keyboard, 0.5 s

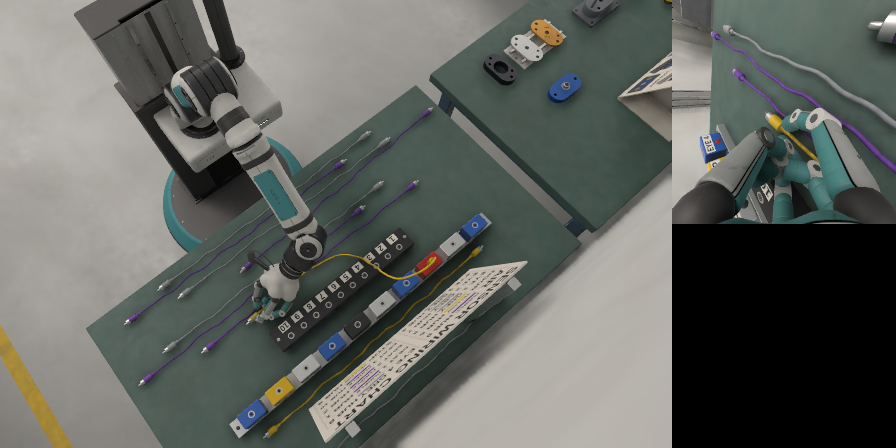R -206 1296 241, -54 67 -51, 80 60 -6, 23, tips 0 21 113, 12 -6 143, -15 -16 87, -11 12 146, -23 -8 146. Base. Camera 1311, -1 94 34, 100 1 0

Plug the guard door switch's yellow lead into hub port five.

> r2 z3 ring 1 0 -3
